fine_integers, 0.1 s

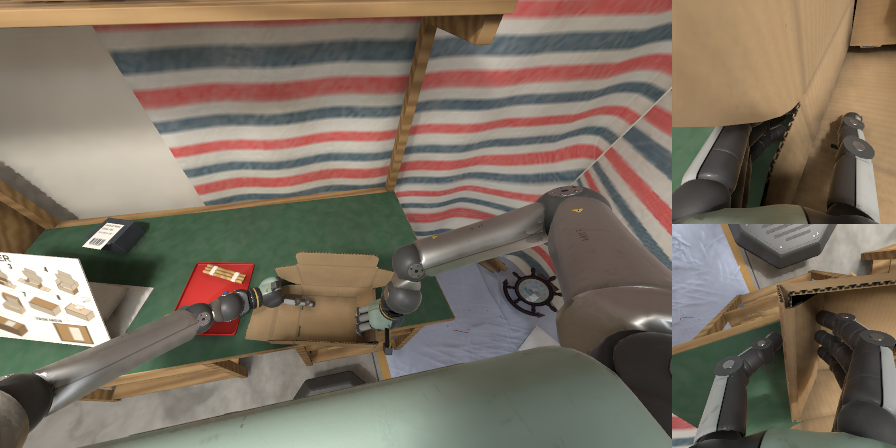R 300 -163 787, 3 11 -99, 22 97 11, 34, tips 0 -10 146, 23 41 146, 0 41 147, -23 47 148. L 478 38 782, 33 -88 -34, -91 -21 -35, 63, tips 0 77 145, 23 12 131, 0 -5 146, -23 -3 145. Base. Head -10 50. Camera 128 -13 1490, 63 -11 -77, -17 -99 0
29971,-16349,78743,3476,31043,1686,3400,0,-1041,14554,2303,4106,14629,0,4129,14663,-2303,4663,14797,47775,3832,78174,15775,-16083,14388,6342,0,7653,14521,2303,1202,13061,0,-459,14610,-2303,-307,14533,0,0,0,-1733,8729

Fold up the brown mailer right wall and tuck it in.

30025,-16281,78341,3460,31038,1666,4777,0,-1238,14850,2303,5327,14681,0,5247,14614,-2303,4659,14787,47620,3999,77220,15762,-16499,14682,6321,0,7669,14517,2303,1616,12753,0,-399,14580,-2303,-259,14510,-6,2,0,-1738,8730
